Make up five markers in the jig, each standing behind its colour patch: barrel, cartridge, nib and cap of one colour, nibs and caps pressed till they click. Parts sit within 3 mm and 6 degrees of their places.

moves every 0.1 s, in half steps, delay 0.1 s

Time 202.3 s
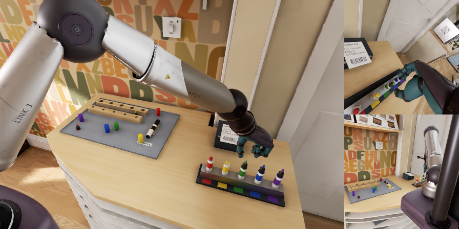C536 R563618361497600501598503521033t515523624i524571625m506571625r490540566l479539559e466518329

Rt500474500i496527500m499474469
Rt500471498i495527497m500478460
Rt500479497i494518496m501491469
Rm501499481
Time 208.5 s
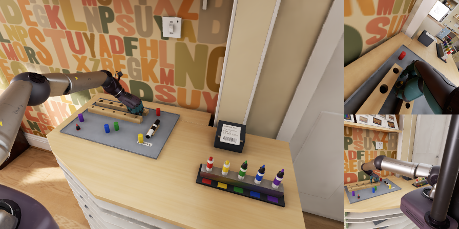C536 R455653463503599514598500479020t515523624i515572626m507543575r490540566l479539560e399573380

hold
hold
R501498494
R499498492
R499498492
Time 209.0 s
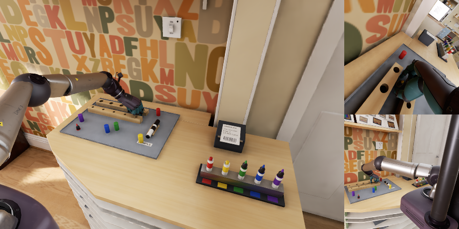C536 R455654463503599514598500480020t515523624i515572626m507543575r490540566l479539560e398572379

hold
hold
hold
Rt500506500i500494500
hold
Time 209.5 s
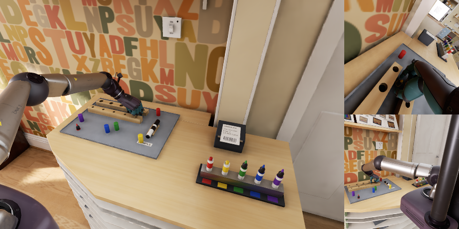C536 R455654462503599514598500480018t515524624i515571626m507543575r490540566l479539560e398572379

Ri500493500
Rt500504500i500493500
Rt500504500i500493500
Rt500504500i501493500
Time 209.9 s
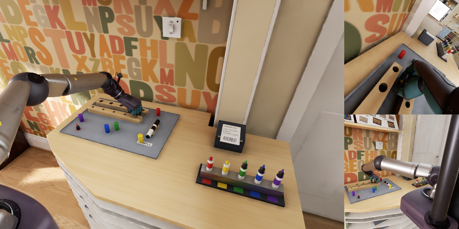C536 R455654462503599514598500480008t515529624i516563626m507543575r490540566l479539560e398572379

Rt500504500i501493500
Rt500502499i501496498
Rt500507498i501492497m500500498r500500499l500501498
Rt501513496i502488495m500500497r500500497l500500497
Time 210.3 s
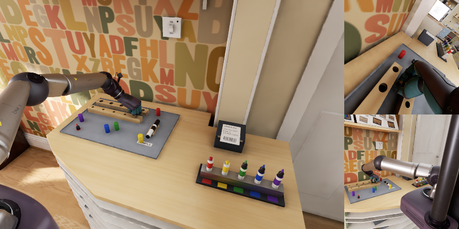C536 R455654462503599514598500480005t515530625i516558626m507543574r490540566l479539560e398572379

R502494498t502514496i502488496m500500497
R502484498t502514496i502487496m500500497r500500497l501500497
R502468496m500500497r500500497
R501450496m500500497l501501498
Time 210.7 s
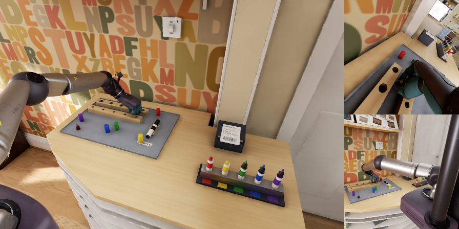C536 R455652462503599514598500480003t515532624i517558626m507543570r490540562l479539556e397570379

R512440485m500500497r500500497l500500498
R533434466500498500500t502511497i501489496m500500497l500500498
R556442443500496500500t502507498i500493497m500500497r500501497l500500498
R574456423500494500500t502506498i500495498m500500497l500501499
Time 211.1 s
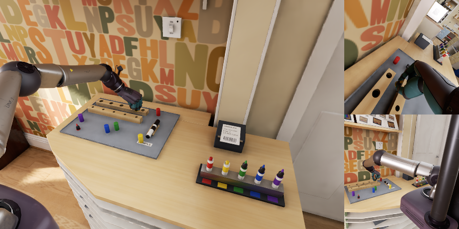C536 R460641457503599514598500481004t515532624i516558626m507544566r490540559l479540553e395559377

R586470410500494500500t502508498i501493498m500501498
R593478407500492500500t501509498i501492498r499501499l500501499
R593480407500492498500t501510498i502490497m500501499l500501499
R593482405500492498500t501511497i502488496m500501499r500501499
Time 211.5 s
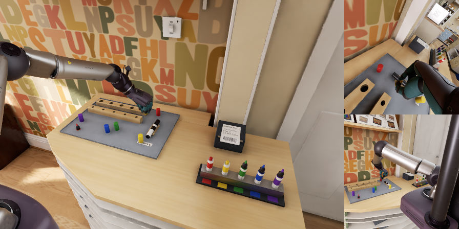C536 R475637442502599514599500485004t516532624i516558626m507545564r490542557l478541552e396546374

R593482405500492500500t501512496i502487495r500501499l500501499
R593480405500494500500t501513496m500500499
R593480405500494500500r500501499
R593482407500494500500t502512496i502489496
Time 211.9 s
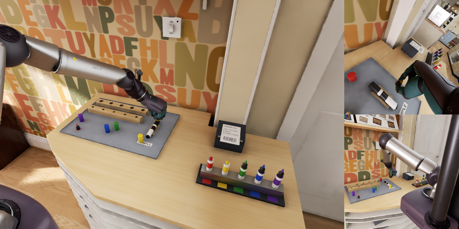C536 R489634427501599514599500489004t515532624i516557626m507545563r490542557l478542551e401538372

R593482407500492500500t502513496i502488496
R593482407500492500500t502511497i502489497
R595480405500492500500t501509498i501490497
R593480405500492500500t501505499i501494498
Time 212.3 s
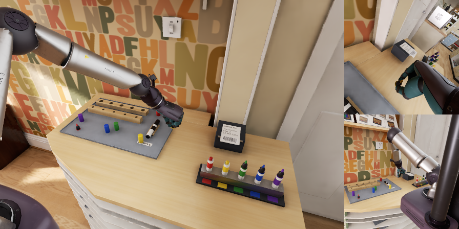C536 R506631410501599514600500494004t516532624i516558626m507545563r490543556l478542551e413529367

R593480405500492500500m500500501r500500501l501499501
R593480407500492500500t501506498m500499502r500499502
R593480407500494500500l501499502
R593480407500494500500
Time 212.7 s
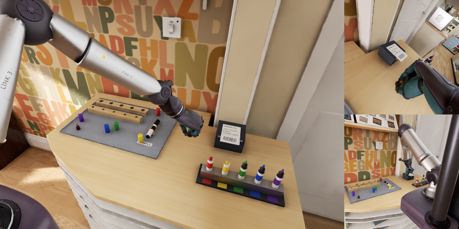C536 R524627391500599514600500500004t516532624i516558626m507544565r490542558l479541552e434519356

R591482405500492500500
R591482405502492498500
R586484412502492498500
R576488423
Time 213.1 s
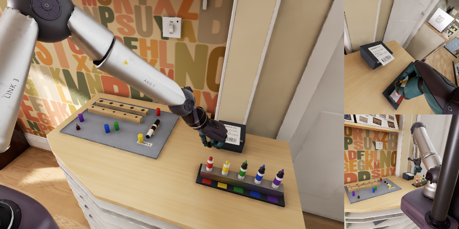C536 R538625376499599514600500504004t516532624i516558626m507544565r490542558l479541553e447515345

R560496439500496500500
R542508455500496500500
R526514473
R512516485
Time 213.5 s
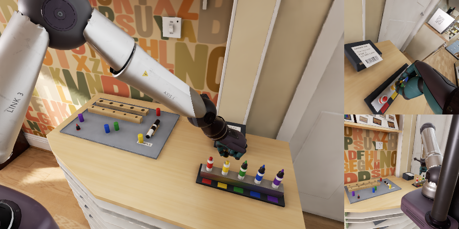C536 R549625366499599514600500507004t516532624i516558626m507544565r490542558l479541553e461515333

R503510494
R498504498
hold
hold
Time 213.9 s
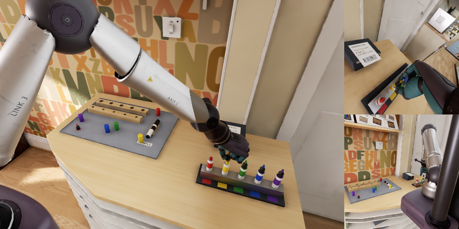C536 R550627365499599514600500507004t516532624i516558626m507544565r490542558l479541553e462516332

hold
hold
hold
R496500499
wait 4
R500500498496500499500
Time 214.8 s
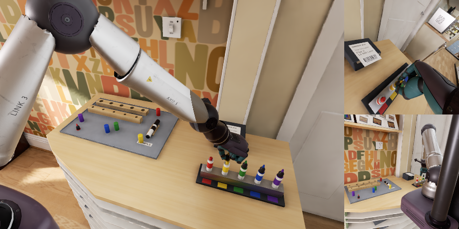C536 R550627365499599514600500507004t516532624i516558626m507544565r490542558l479541553e461516333

R502504496492500501500
R502508498492500499500
R500510500
R500510498498500500500
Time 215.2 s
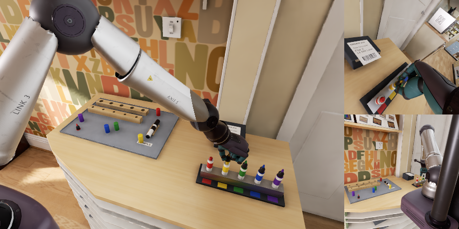C536 R550628365499599510600500507004t516532624i516558626m507544565r490542558l479541553e461517335

R498510498
R498510498
R498512500
R498512500
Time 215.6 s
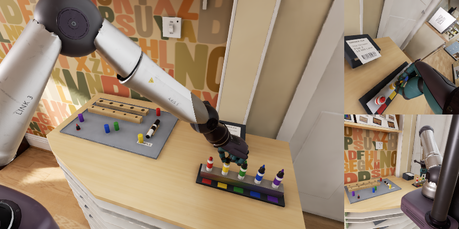C536 R550630365499600510600501507004t516532624i516558626m507544565r490542558l479541553e462518336

R498512500
R498510498
R498512498
R498514498t501507498m500500501
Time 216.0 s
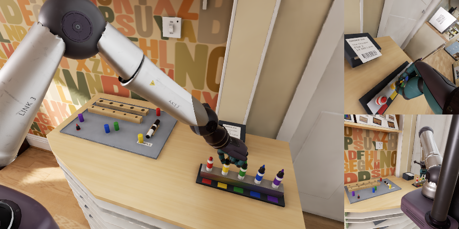C536 R550632365499599510600500507004t516532624i516558626m507544565r490542558l479541553e462519337

R498516498t501508498i501492497
R498494498t500510498i501491497m500501499r500501499l500501499
Rr500501498
Rm500501498l500501498
